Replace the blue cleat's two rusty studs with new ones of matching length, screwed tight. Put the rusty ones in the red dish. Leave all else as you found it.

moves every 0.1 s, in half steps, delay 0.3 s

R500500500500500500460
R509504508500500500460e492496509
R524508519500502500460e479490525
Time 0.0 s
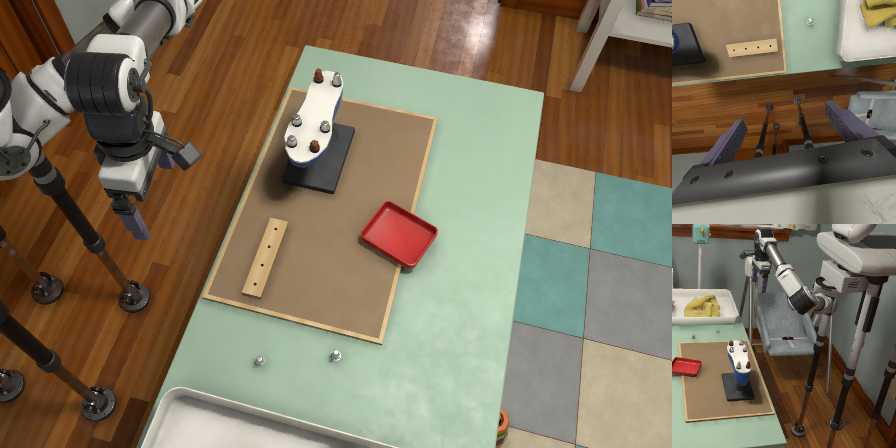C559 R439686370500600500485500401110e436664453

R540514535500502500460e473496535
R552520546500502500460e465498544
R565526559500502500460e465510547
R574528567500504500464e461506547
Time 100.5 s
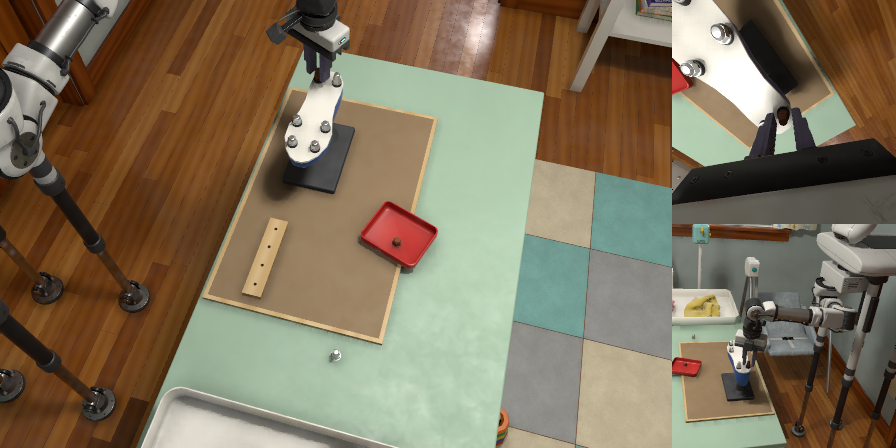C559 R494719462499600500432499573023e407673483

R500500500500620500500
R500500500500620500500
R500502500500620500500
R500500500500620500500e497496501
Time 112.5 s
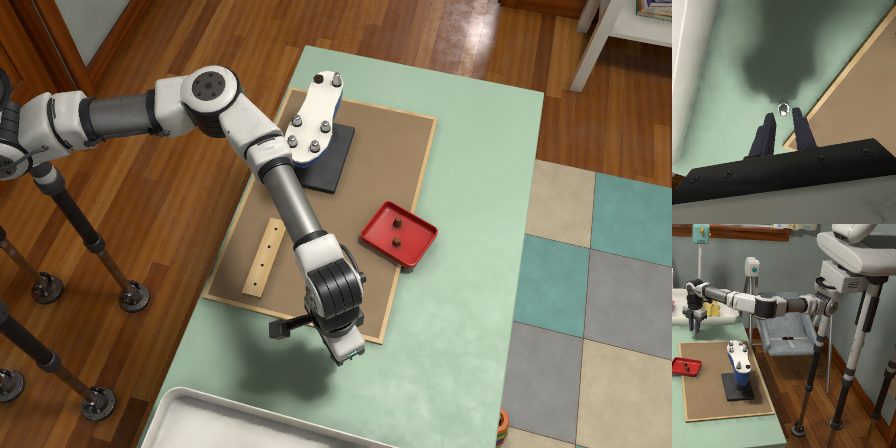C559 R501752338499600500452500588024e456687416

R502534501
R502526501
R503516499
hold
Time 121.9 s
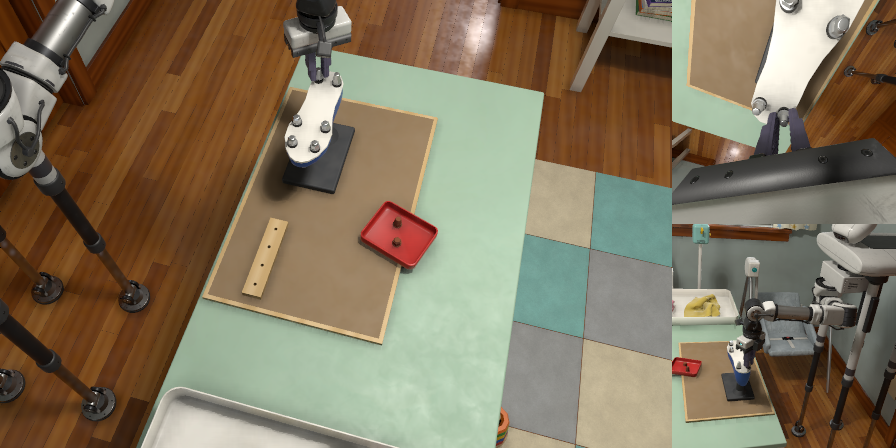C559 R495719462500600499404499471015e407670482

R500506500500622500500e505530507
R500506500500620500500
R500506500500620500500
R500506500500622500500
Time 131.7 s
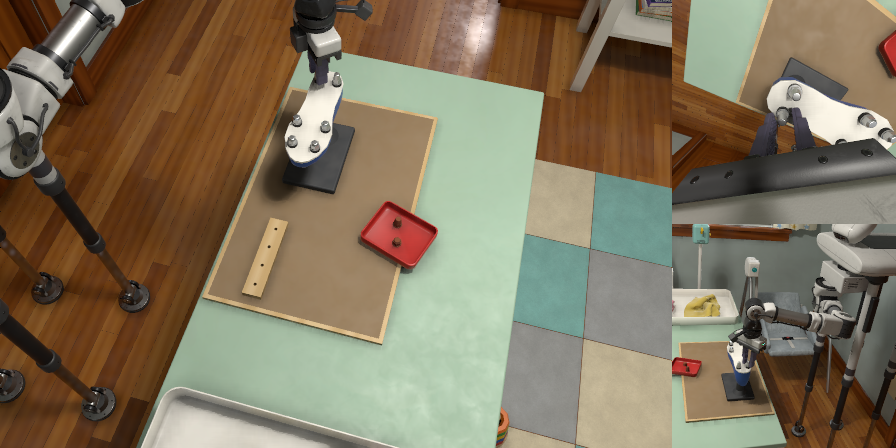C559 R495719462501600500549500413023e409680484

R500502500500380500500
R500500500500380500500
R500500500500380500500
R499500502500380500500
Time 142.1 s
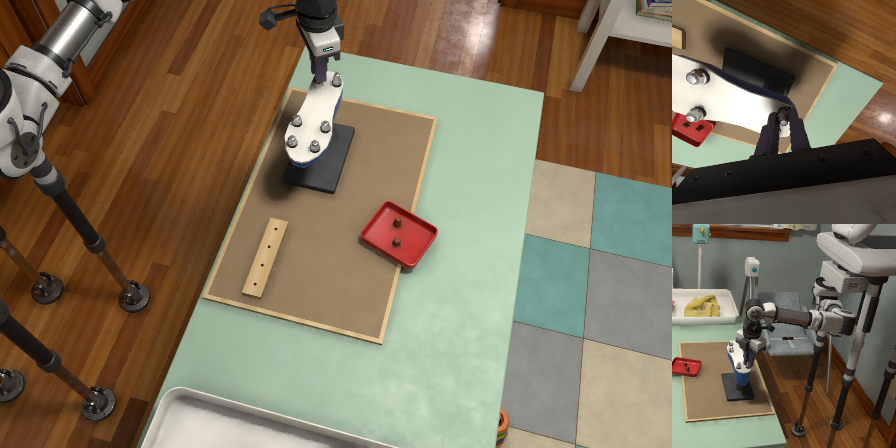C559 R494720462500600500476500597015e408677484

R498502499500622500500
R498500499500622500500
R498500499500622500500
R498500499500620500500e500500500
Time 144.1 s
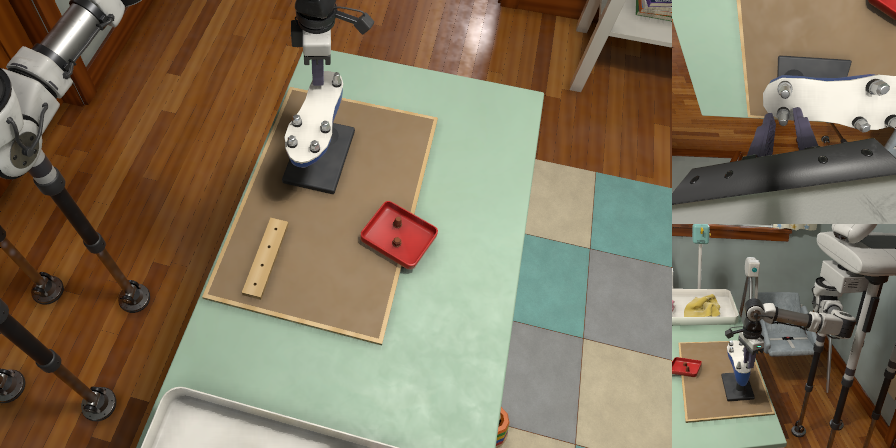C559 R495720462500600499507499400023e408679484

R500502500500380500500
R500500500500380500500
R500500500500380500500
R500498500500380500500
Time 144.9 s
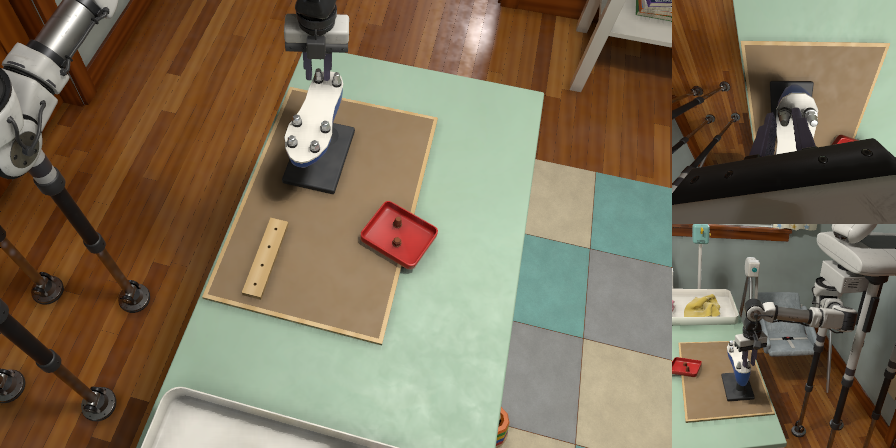C559 R494720462500600501600500507023e407673483

R498498499500380500500e496486495
R500500500500380500500e500502500
R502500501500380500500
R500500500500380500500e501506503
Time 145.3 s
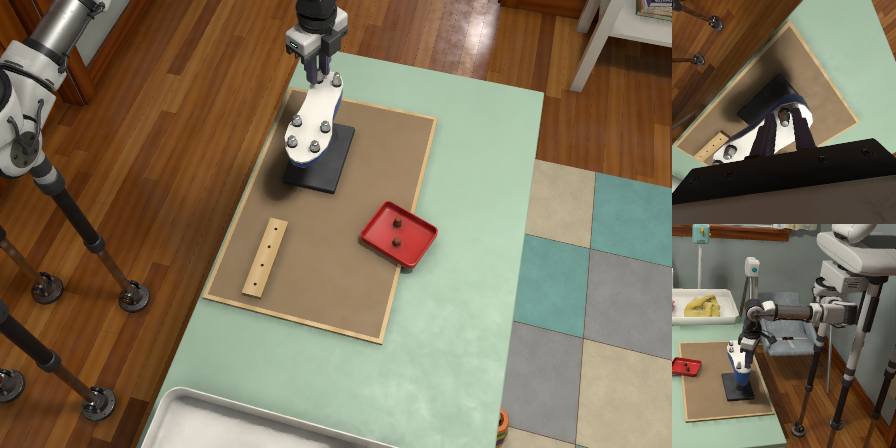C559 R494720462499600501561500579023e406667482

R500500500500380500500
R500502500500380500500e497498501
R500498500502380501500e500502500
R500500500502380501500
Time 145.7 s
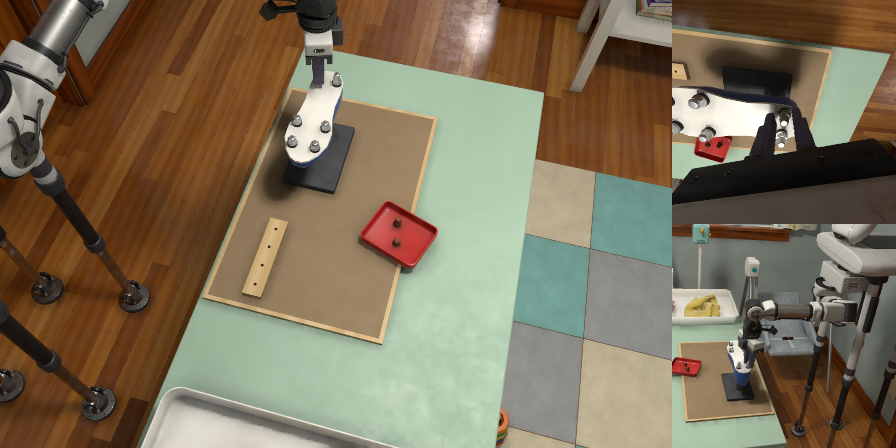C559 R494720462499600500483500599023e406667481

R502502501500380500500e498496499
R500498500500380500500e499502502
R498500499500382500500e498506503
R500500500500390500500
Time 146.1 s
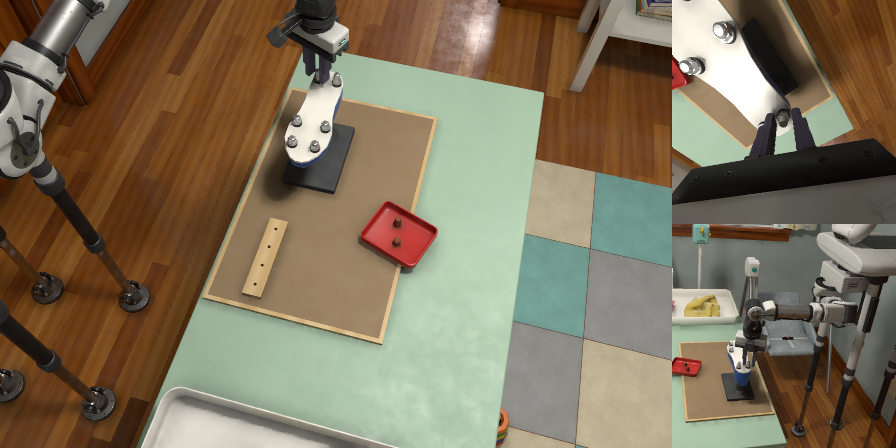C559 R494720462499600500415499553023e406667481

R500500500500406500477e498494499
R500498500500440500500
R500502500500472500500
hold
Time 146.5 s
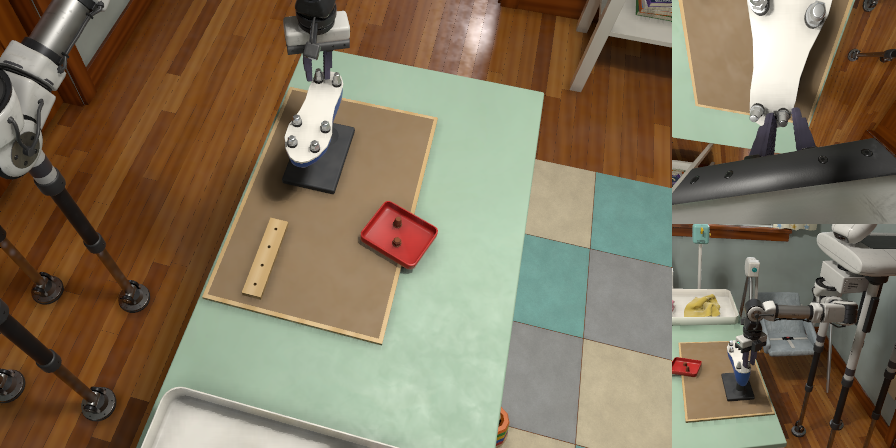C559 R494720462500600499403500476023e406667481

R500500500
hold
hold
hold
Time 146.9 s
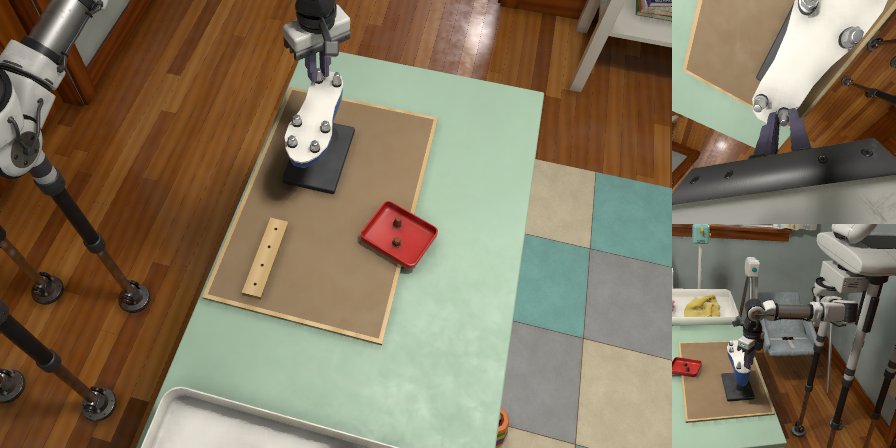C559 R495720462500600499414500450015e406666481

hold
R498500499500528500500
R498500499500558500500
R498500499500590500500
R498500499500608500500
R498500499500620500500
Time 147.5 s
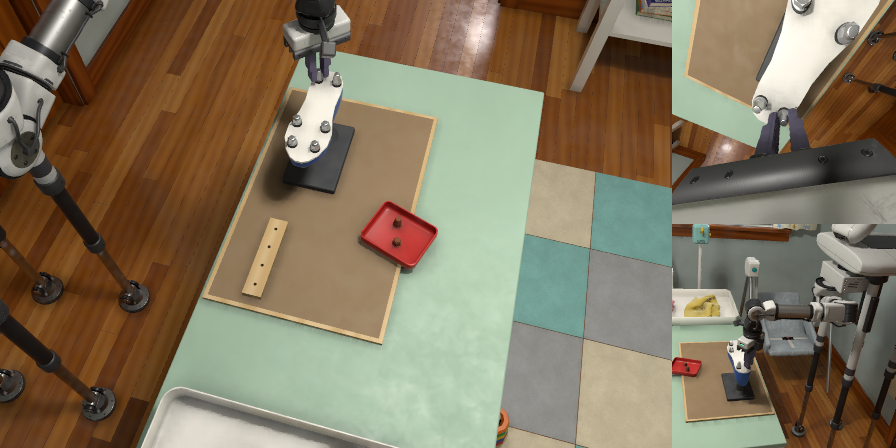C559 R494720462500600499408500460014e406667482

R498502499500622500500
R498502499502622501500e508530507
R498502499502622501500
R498502499499622502500
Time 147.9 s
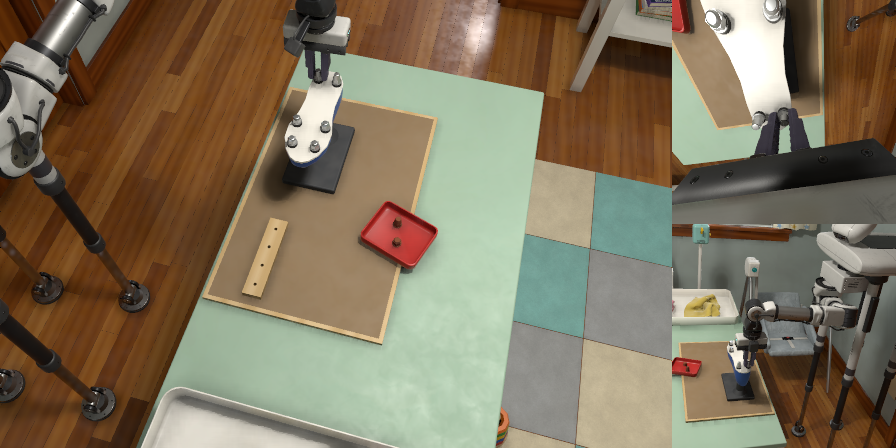C559 R494720462500600499405500531014e406671483

R498502499499622502500
R498502499499622502500
R498500499500624500500
R498500499500624500500
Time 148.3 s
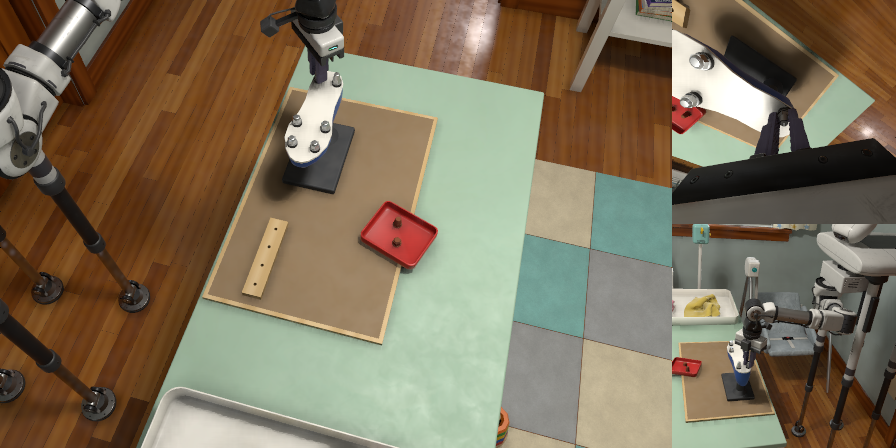C559 R494720462500600500459500591014e408676484

R498500499500622500500
R498500499500620500500e503500499
R498500499502622501500e499488497
R498502499502622501500
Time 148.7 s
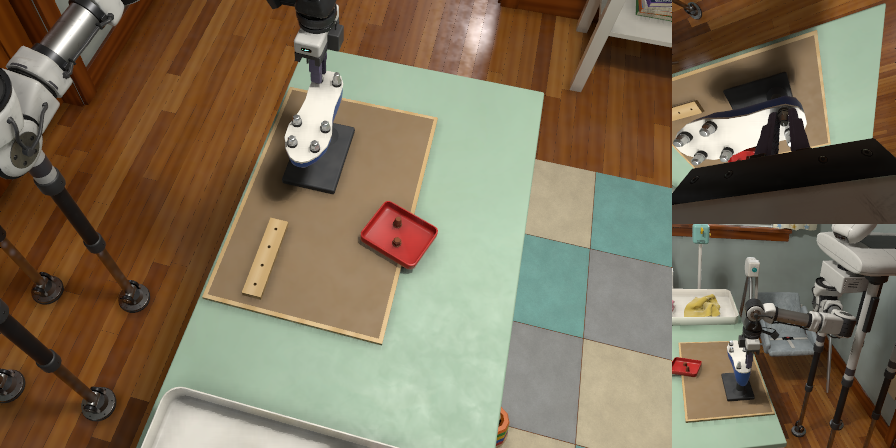C559 R494720462500600501541499591014e408679484

R498502499500618500500
R498502499499602502500
R498502499499584502500
R498502499499568502500
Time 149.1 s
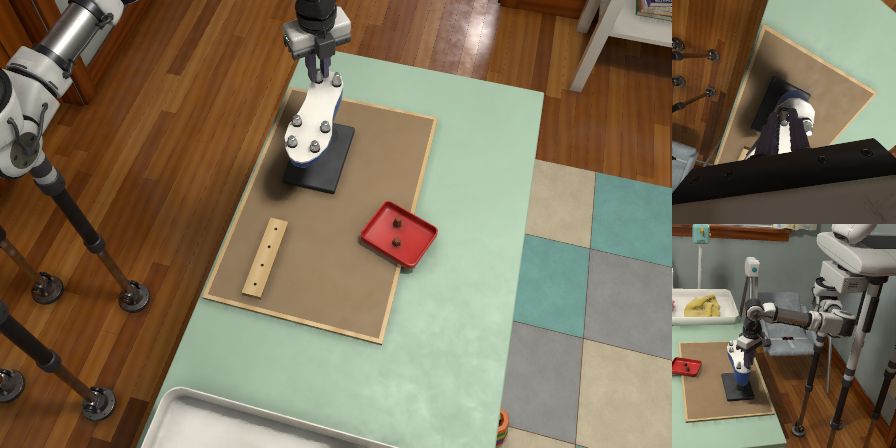C559 R494720462501600501595499532014e408678484

R498502499499558502500e498492499
R498502499500554500500e494480499
R498502499500554500500
R498502499499554502500
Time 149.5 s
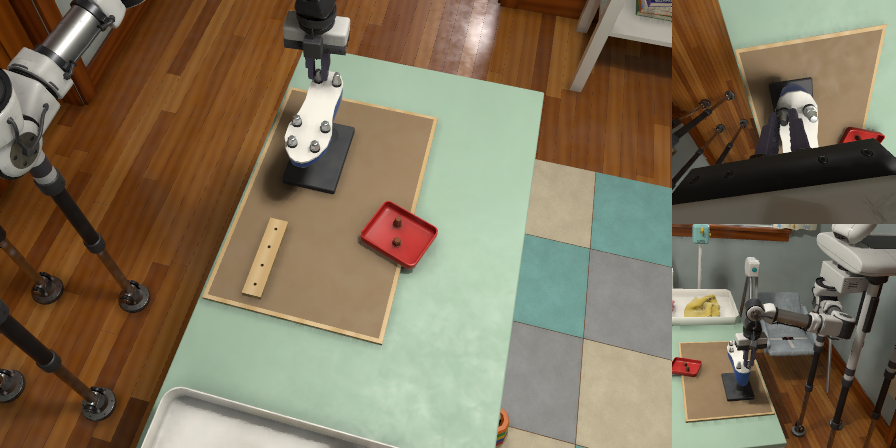C559 R494720462501600501597499477014e409681485

R498502499499550502500
R500500500500490500500
hold
hold
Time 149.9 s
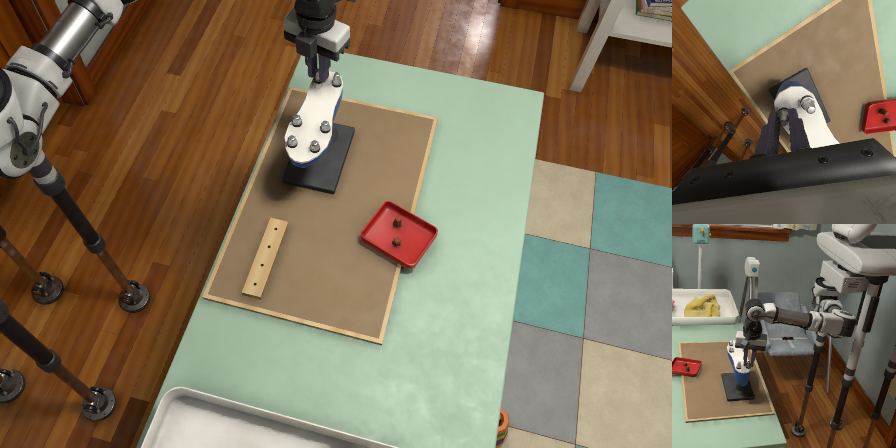C559 R495720462501600500583499444014e408679484

hold
hold
R500500500500524500500
R500500500500546500500
R500500500500554500500
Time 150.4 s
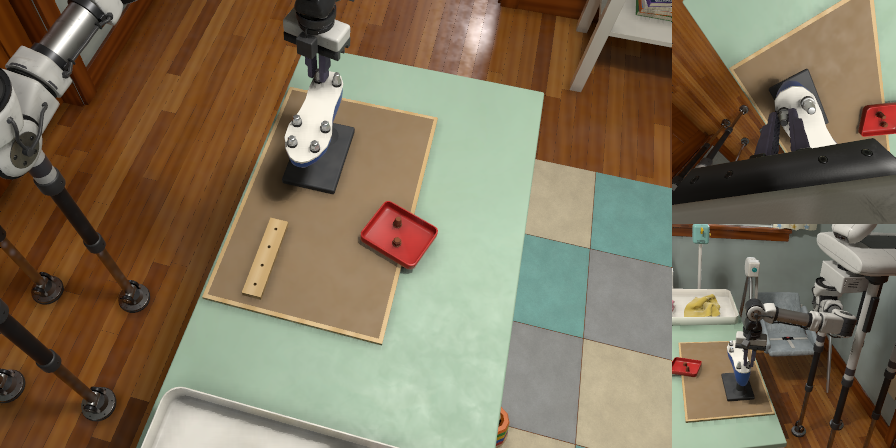C559 R495720462501600500587499451014e408678484

R500500500500544500500
R502500501500526500500
R500500500500512500500
hold
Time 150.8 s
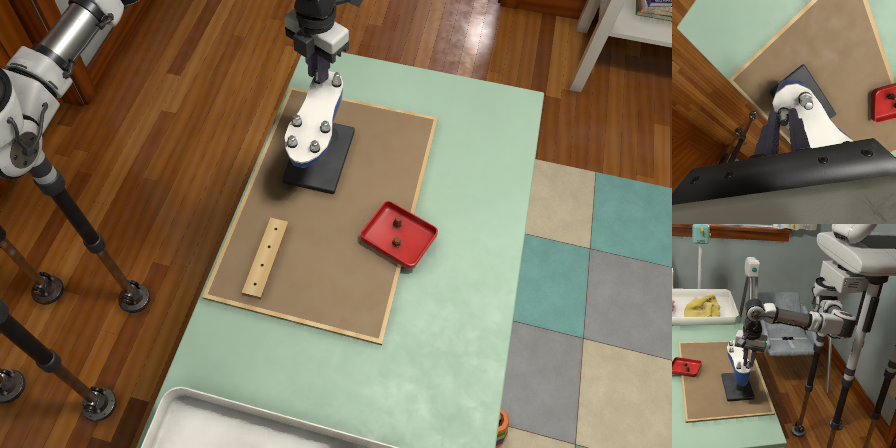C559 R495720462501600500573499432015e408679485

hold
R500500500500500500514
R500500500500500500510
hold
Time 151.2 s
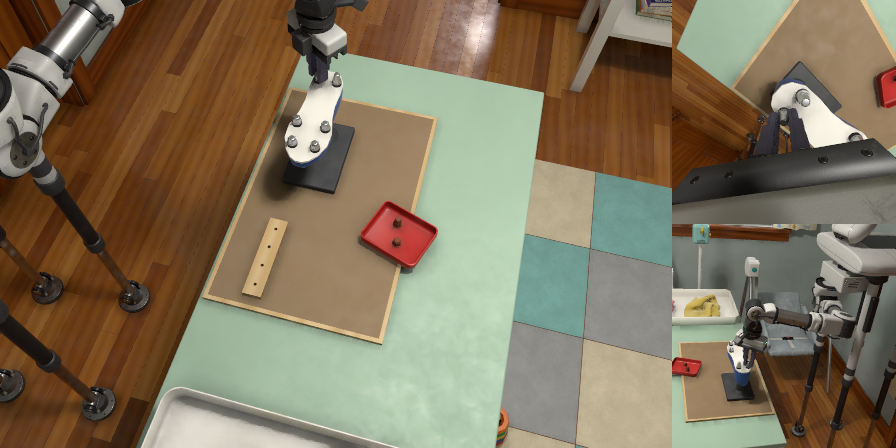C559 R495720462501600500565499424014e408680485

hold
R500498500
R500484500
R500466500
R496448500
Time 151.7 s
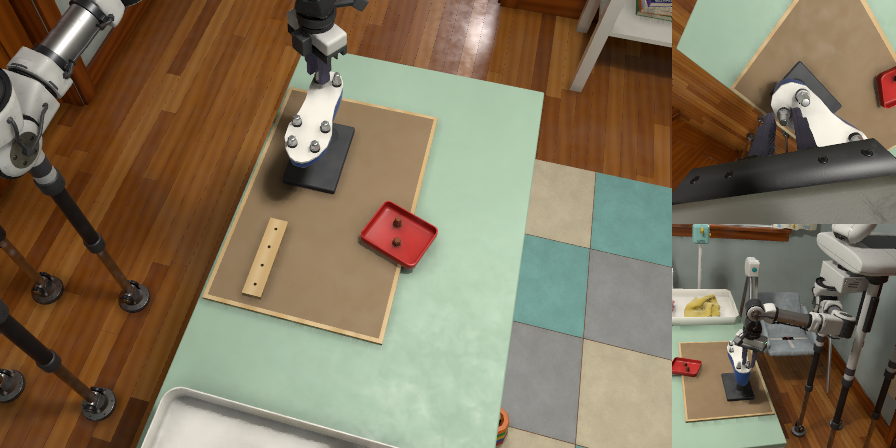C559 R495720462501600500565499424024e408680485

R490436497500500500540
R477426491500500500540
R466426487500500500540
R457440482500500500540
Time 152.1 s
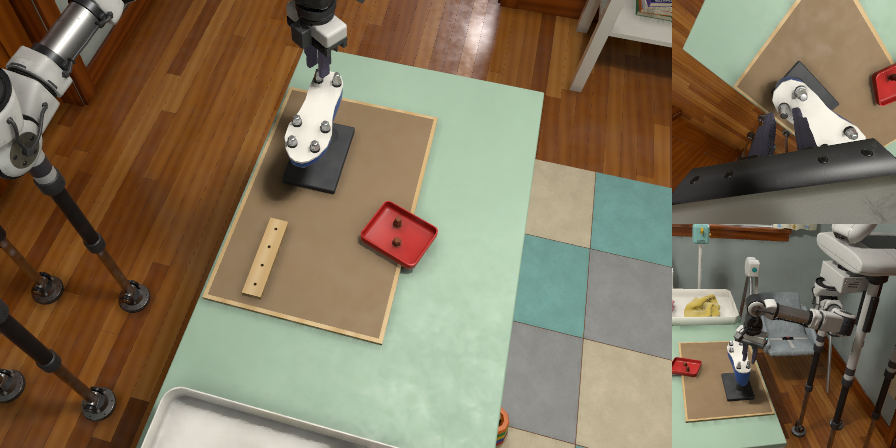C559 R494714462501600500565499424024e408677484

R458456480500500500540
R467470485501500503540
R477478489499500502540
R487490495499500502540
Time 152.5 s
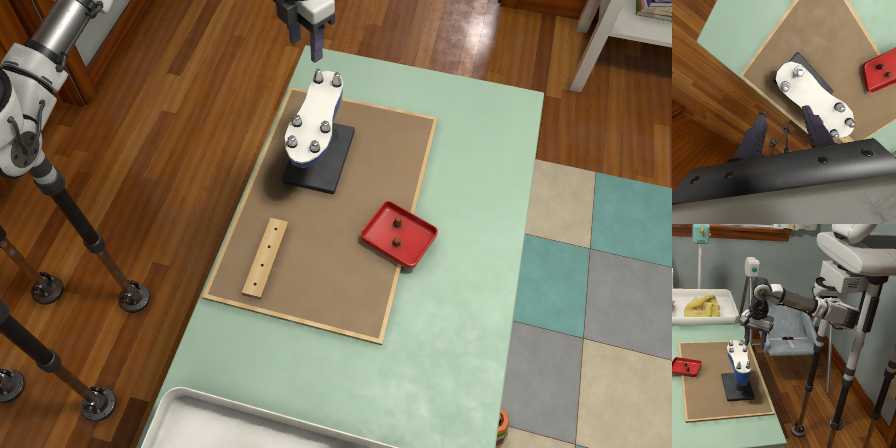C559 R488700460502600500565499424057e405670483

R495496497500500500529
hold
hold
hold
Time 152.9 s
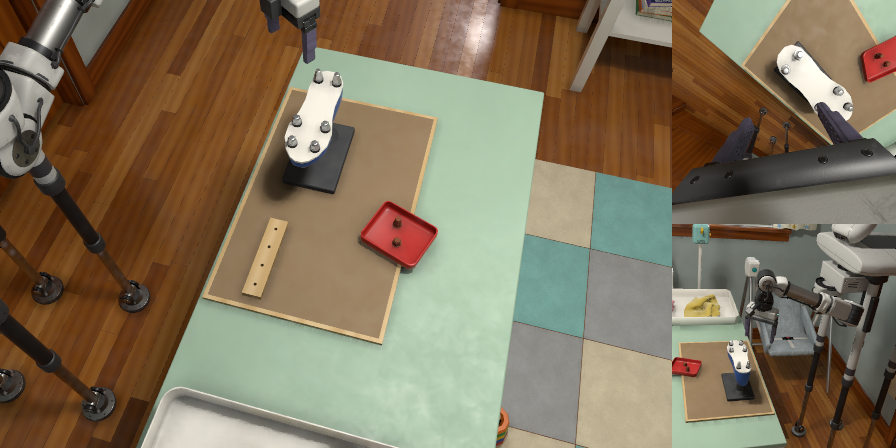C559 R483695458501600500565499424096e402667484

hold
hold
hold
hold
